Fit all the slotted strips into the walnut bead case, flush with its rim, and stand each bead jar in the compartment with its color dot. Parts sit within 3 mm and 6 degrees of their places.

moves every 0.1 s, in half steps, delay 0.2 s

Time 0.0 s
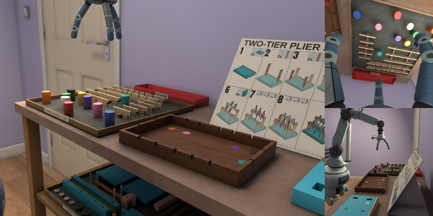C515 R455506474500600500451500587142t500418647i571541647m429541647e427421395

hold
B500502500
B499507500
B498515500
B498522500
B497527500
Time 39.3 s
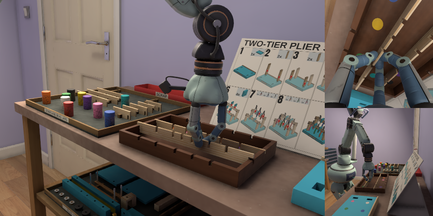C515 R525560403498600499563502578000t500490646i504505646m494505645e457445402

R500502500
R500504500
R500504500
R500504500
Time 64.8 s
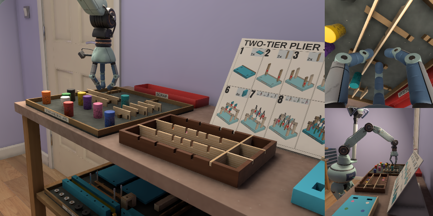C515 R446557526500600499568501574026t500479646i518511647m482511646e422450457

R500516500
R500514500
R502510499
hold
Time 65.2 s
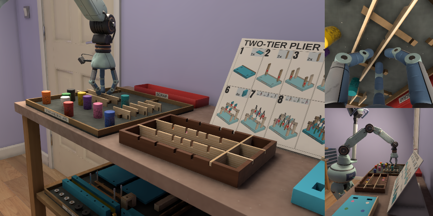C515 R445561526500600500568500574026t500479646i518511647m482511646e422451458

hold
R500500500
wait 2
Rt500504500i496498500m503498500
hold
Rt500504500i496497500m503498500
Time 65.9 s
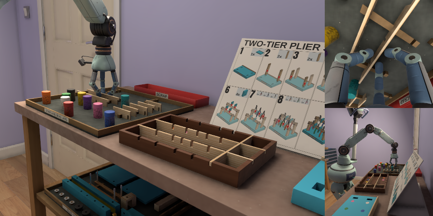C515 R446562526500600500568500574025t500480646i518510647m482511646e423452458

Rt500504500i496497500m504498500
Rt500504500i496497500m503498500
Rt500504500i495498500m504498500
Rt500504500i495498500m504498500
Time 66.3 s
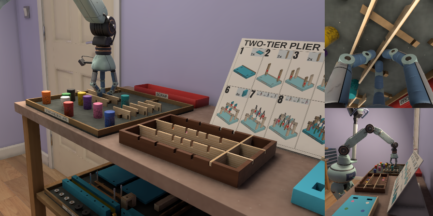C515 R446562526500600500568500574013t500486646i513507647m487508646e423452458

Rt500502500i495497499m504498500
Rt500499500i495496499m504497500
Ri495496500m504497500
Ri500499500m504497500
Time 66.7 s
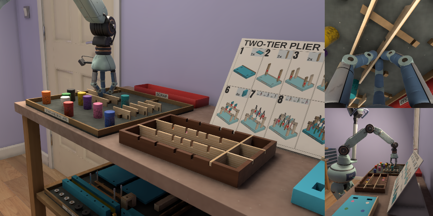C515 R446562526500600500568500574007t500487647i508506647m491506647e423452458

Rm505497500
Rt500506497i492495495m506496496
Rt500515492i481488487m516490487
Rt500522487i472484478m525485478
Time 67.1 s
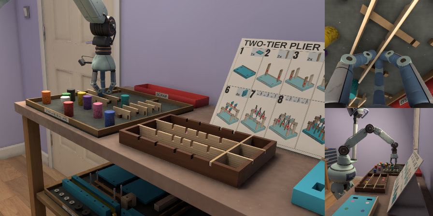C515 R446562526500600500568500574004t500486647i507504647m494504647e423452458

R500498500t500523486i472483476m526485477
R498494501t500522487
R500488500
R500482500
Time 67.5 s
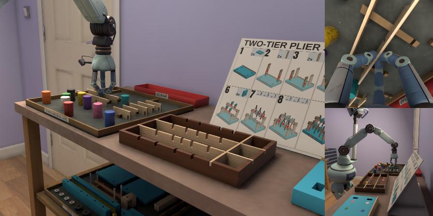C515 R446562526500600500568500574000t500488646i505503646m494503646e422451458

R500474500
R500464500
R507456492500502500500
R519448475500506500500
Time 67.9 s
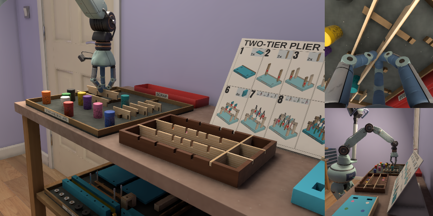C515 R446556526500600500568500574000t500488646i505503646m494503646e422449456

R533456454498512501500
R544470437498516501500
R551484427498522501500
R552494426498526501500
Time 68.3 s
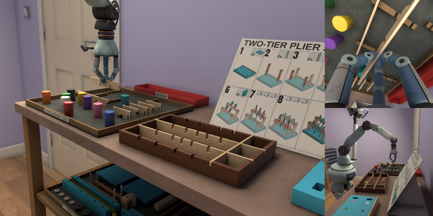C515 R452547517499600500574501568000t500488646i504503646m494503646e423441448

R555498423498530501500
R554498421500532500500
R553500419500532500500
R555502423498532501500
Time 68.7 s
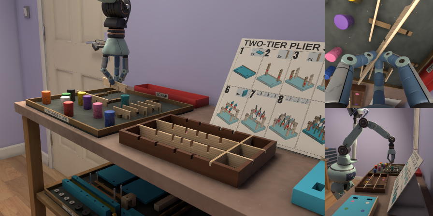C515 R464546500499600500587501550000t500488646i504503646m494503646e426436438

R555502427498530501500
R555500427498530501500
R556500425497532499500
R554502425497532499500
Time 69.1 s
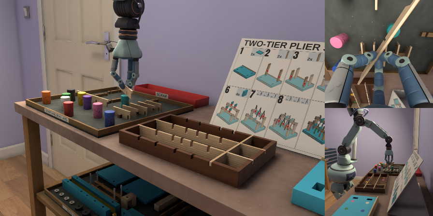C515 R476546483498600500596502528000t500488646i504503646m494503646e430433430

R554502425498532501500
R554500425498532501500
R558500424500532500500
R558498424500532500500
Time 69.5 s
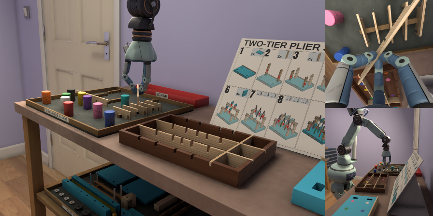C515 R488547467497600500600503504000t500488646i504503646m494503646e434433424

R555498423498532501500
R555498423498530501500
R556500425500530500500i473484477
R555500427500532500500
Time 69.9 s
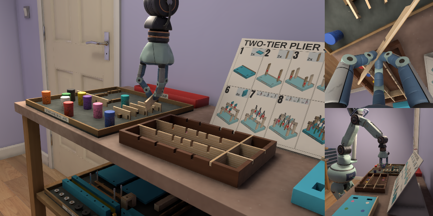C515 R500546449496600501598504480000t500488646i504503646m494503646e439433417

R555502427498532501500
R557502426499530498500
R556500425499530498500
R558498424500532500500
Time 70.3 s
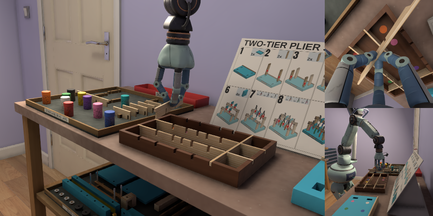C515 R512546433496600502590504457000t500488646i504503646m494503646e445436412

R554502430500528500500
R546512436498522501500
R537518450500514500500
R525522465499506498500
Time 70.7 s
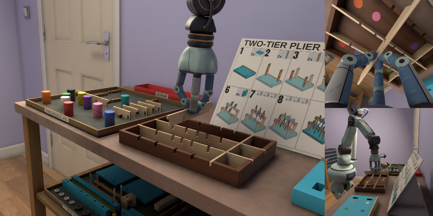C515 R523547417496600503579505440000t500488646i504503646m494503646e452440406

R512522480
R505518493
R501514497
R497510499
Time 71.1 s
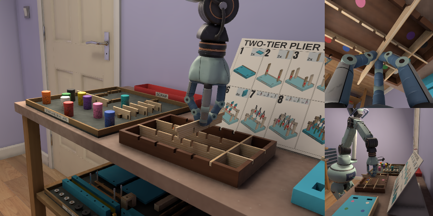C515 R527552412496600503578505437000t500488646i504503646m494503646e455444404

R498508501
R500504500
R500502500
hold
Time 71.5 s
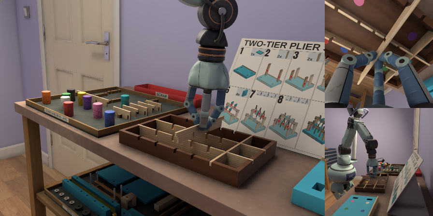C515 R527554412496600503578505437000t500488646i504503646m494503646e456444404

hold
R500500500
R499500498501498497500
R497502499501498493500
R497502499502498495500
R498504501
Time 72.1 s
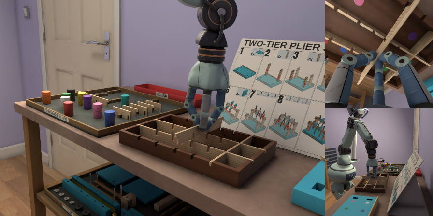C515 R527554412498600503579503438000t500488646i504503646m494503646e455443404

R500506500
R500508500
R500508500
R500508500
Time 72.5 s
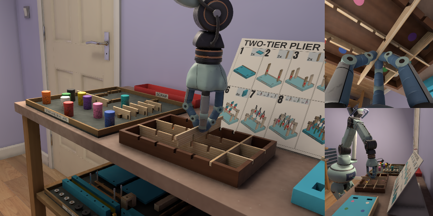C515 R526555412500600504579503439000t500488646i504503646m494503646e455443404

R500506500
R499506498
hold
R500502500
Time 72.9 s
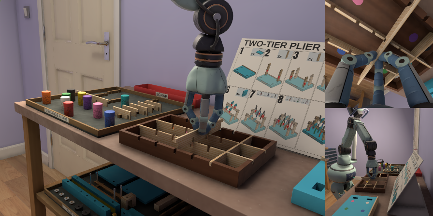C515 R526557412500600504579503439000t500488646i504503646m494503646e456444404

hold
hold
hold
hold
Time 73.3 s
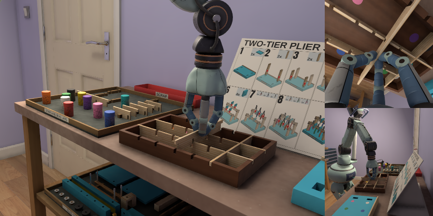C515 R526557412500600504579503439000t500488646i504503646m494503646e456444404

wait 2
R501502502
hold
R500504500
R500506500
R500506500
R500506500
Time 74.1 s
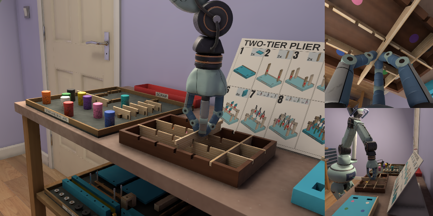C515 R526558412500600504579503439000t500488646i504503646m494503646e456445404

R500506500
R502506499
R502506499
R500506500
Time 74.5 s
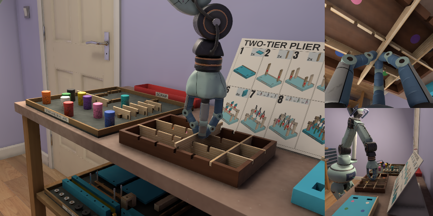C515 R526559412500600504579503439000t500488646i504503646m494503646e457445404

R500506500
R500506500
R500508500
hold
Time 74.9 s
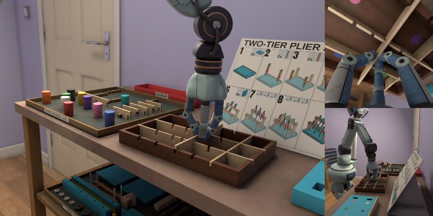C515 R527560412500600504579503439000t500488646i504503646m494503646e457446404

R500502500
hold
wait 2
R498500501
hold
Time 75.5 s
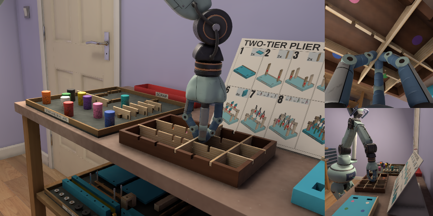C515 R526561412500600504579503439000t500488646i504503646m494503646e458446404

hold
hold
R501502502
hold
hold
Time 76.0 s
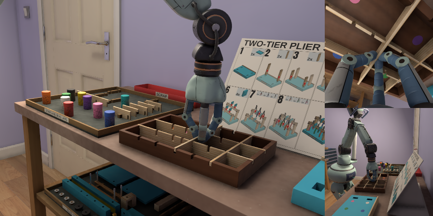C515 R526561412500600504579503439000t500488646i504503646m494503646e458446404

hold
R500502500
R500504500
R500504500
R500504500
hold
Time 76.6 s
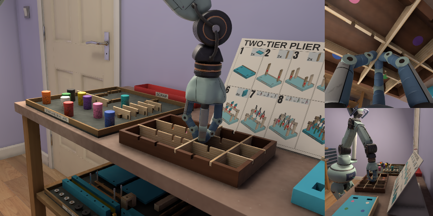C515 R526562412500600504579503439000t500488646i504503646m494503646e458446404

R500502500
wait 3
Rt500511494i485491490m514492490
Rt500501500i499500500m501500500
Rt500498500i502501500m498501500
R500504500t500496500i503502500m497502500
hold
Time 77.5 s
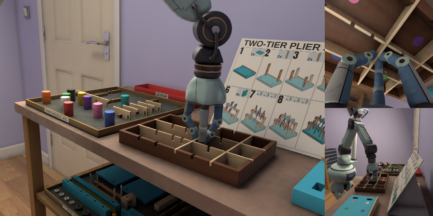C515 R526562412500600504579503439004t500486646i506505647m492505647e458447404

hold
Rt500502500
Rt500503500
hold
R500498500
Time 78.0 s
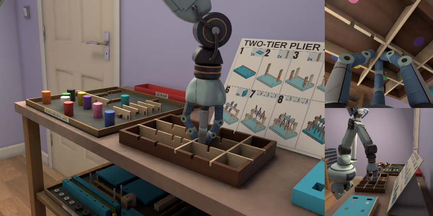C515 R526563412500600504579503439008t500485646i508506646m491506646e458447404

hold
R500496500t500501499
R500492500
R500486500
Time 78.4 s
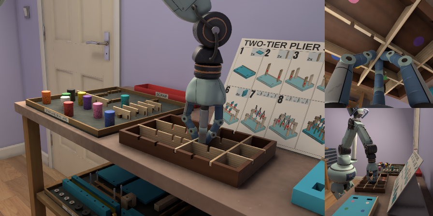C515 R526563412500600504579503439007t500486646i508506646m491506646e458447404

R498482501
R498476501i501499499
R498480501
Rt500502500
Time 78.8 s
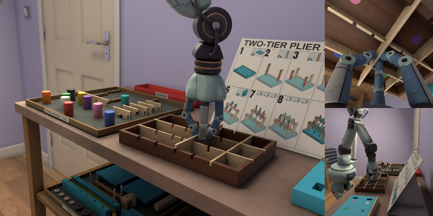C515 R526559412500600504579503439007t500486646i508506646m491506646e456445404

hold
hold
Rm500499499
R496492504t500496500i509504501m493503500
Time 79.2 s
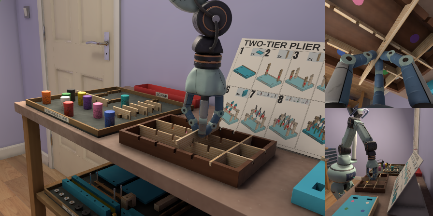C515 R526557412500600504579502439007t500487646i508506646m491506646e456444404

R489478514497500499500t500494500i511505501m491504500
R474466529496498500500t500494500
R460458545496494500500i503501500m497502500
R450466557496486500500m500500501
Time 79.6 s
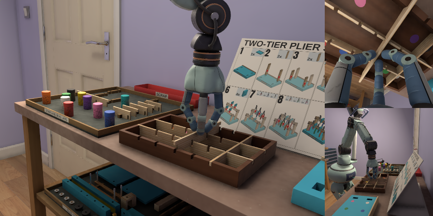C515 R524554415500600502579502439020t500482646i516509646m484509646e452441406

R443482565497476499500i499499500
R440494568498470501500
R440500571501468502500i499500500
R439502574501468502500
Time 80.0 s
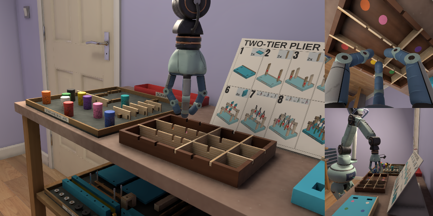C515 R513548427501600500587499450024t500480646i518510646m483510647e443434411

R439502574501470502500
R440500571500470500500
R437500570500468500500
R436500568501470502500
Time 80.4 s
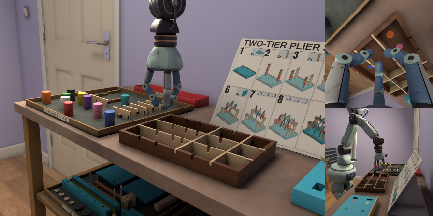C515 R500548444500600500596500472023t500480646i517510646m483510647e437431416

R440502571501470502500
R440502571501468502500
R439500569501468502500
R438496567501470502500
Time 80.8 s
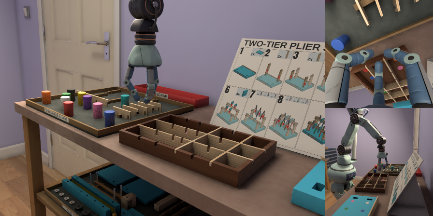C515 R486549459500600499600500496023t500480646i517510646m483510647e431430421

R439496569501468502500
R440498571503468501500
R438500572503470501500
R438500572500470500500
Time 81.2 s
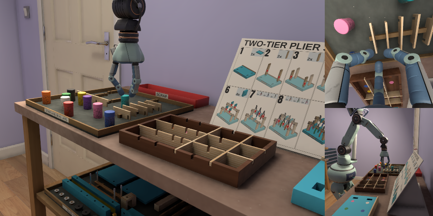C515 R473548475500600499598500520023t500480646i517510646m483510647e427430426

R439500574500468500500
R441498573501468502500
R443498574501468502500
R443498574501470502500
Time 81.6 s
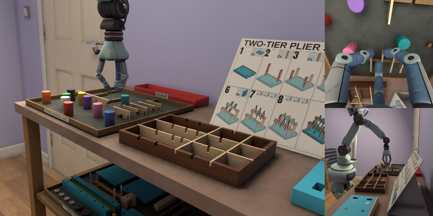C515 R459548491501600499590500543023t500480646i517510646m483510647e423432434

R441498573501470502500
R438502572501470502500
R439506569503470501500
R448518558502476499500
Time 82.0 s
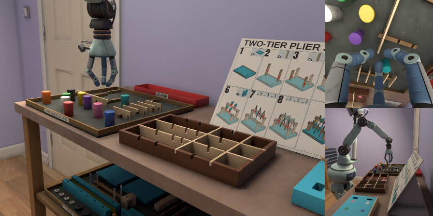C515 R446547507500600499578501563023t500480646i517510646m483510647e419436443

R460536540500486500500
R475546526
R488542513
R497534504
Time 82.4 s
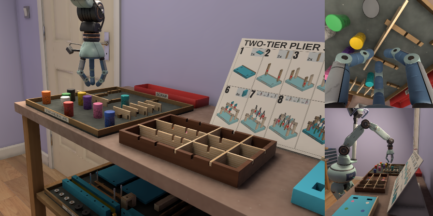C515 R436553518500600499568501573023t500480646i517510646m483510647e417442451

R500526500
R500520500
R500516500
R500512500
